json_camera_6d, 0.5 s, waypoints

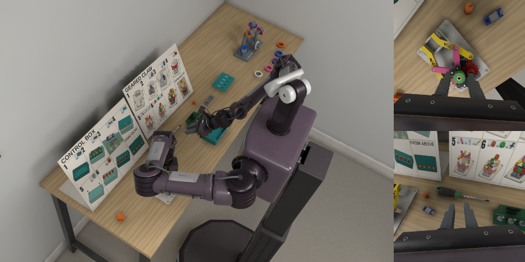R -41 -4 1964, -77 24 59, 23 -75 62, 19. L -150 204 1830, -12 60 79, 97 -9 22, 35. Base. Camera 1674, 13 -60 -79
{"right": {"position": [-0.041, -0.004, 1.964], "rotation": [-0.587, -0.614, -0.527, 0.234, -0.752, 0.616], "gripper": 0.019}, "left": {"position": [-0.150, 0.204, 1.830], "rotation": [-0.196, -0.798, 0.570, 0.973, -0.085, 0.215], "gripper": 0.035}, "base": [0.000, 0.000, 0.000]}

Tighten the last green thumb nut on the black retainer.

{"right": {"position": [-0.041, -0.004, 1.964], "rotation": [-0.588, -0.614, -0.527, 0.234, -0.753, 0.616], "gripper": 0.019}, "left": {"position": [-0.150, 0.204, 1.830], "rotation": [-0.970, -0.240, 0.025, 0.205, -0.766, 0.609], "gripper": 0.035}, "base": [0.000, 0.000, 0.000]}
